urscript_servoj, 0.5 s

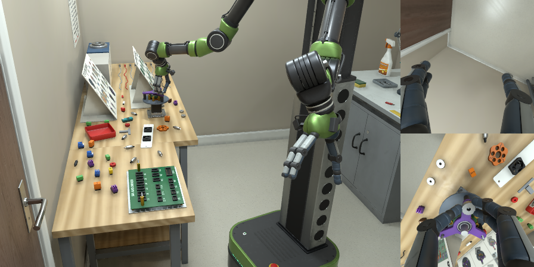R joints 43 24 59 -34 -95 -71, 418 -606 953, 6 3 -100, 88 47 7, 17, tips 0 -17 145, 12 16 147, -12 17 146. L joints 41 37 77 -30 -114 -46, 532 686 1184, 33 34 -88, -94 6 -33, 126, tips 0 75 145, 12 -74 147, -12 -74 147. Torso joints 842. Base. Camera 1101 1258 1654, -40 -81 -43, -90 44 1
servoj([0.7527, 0.4236, 1.0320, -0.5935, -1.6595, -1.2331]) # right
rq_move(221) # right
set_thumb([0.000, -0.017, 0.145]) # right
set_index([0.012, 0.016, 0.147]) # right
set_middle([-0.012, 0.017, 0.146]) # right
servoj([0.7166, 0.6371, 1.3366, -0.5234, -1.9869, -0.8049]) # left
rq_move(0) # left
set_thumb([0.000, 0.075, 0.145]) # left
set_index([0.012, -0.074, 0.147]) # left
set_middle([-0.012, -0.074, 0.147]) # left
set_torso([0.842])
set_base([0.000, 0.000, 0.0000])

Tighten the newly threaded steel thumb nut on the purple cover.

servoj([0.7753, 0.5003, 0.9105, -0.4459, -1.8570, -0.7940]) # right
rq_move(252) # right
set_thumb([0.000, -0.009, 0.142]) # right
set_index([0.012, 0.007, 0.144]) # right
set_middle([-0.012, 0.008, 0.143]) # right
servoj([0.7171, 0.6367, 1.3375, -0.5233, -1.9871, -0.8055]) # left
set_base([0.000, 0.000, -0.0002])
